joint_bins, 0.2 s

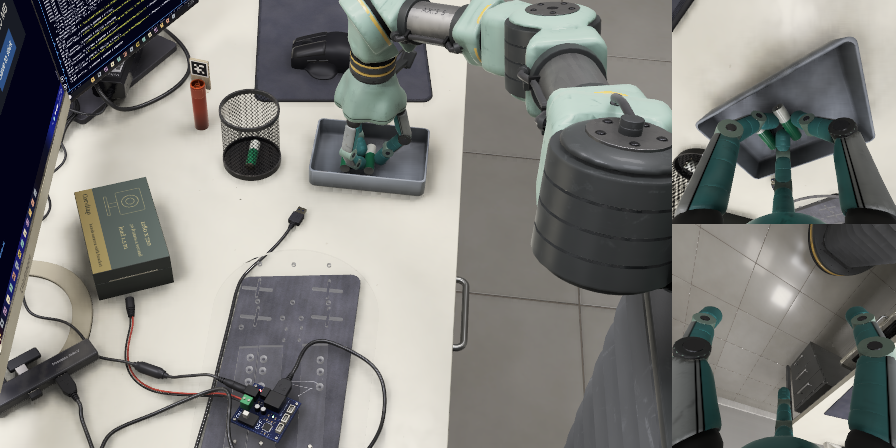R joints 90 40 -82 97 -131 122 105, 519 -217 1037, 0 0 -100, 0 100 0, 142, tips 0 -82 147, 71 41 147, -71 41 147. L joints 69 -3 99 53 -55 -83 62, 565 415 758, 0 0 -100, 3 -100 0, 15, tips 0 18 146, 12 -8 145, -12 -8 145. Torso joints 405. Camera -431 359 1708, 67 6 -74, 12 -99 2

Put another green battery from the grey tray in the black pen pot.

128 128 128 128 128 128 128 255 128 128 128 128 128 128 128 128 128 131 126 128 134 128 125 126 0 128 127 128 127 128 128 129 129 128 128
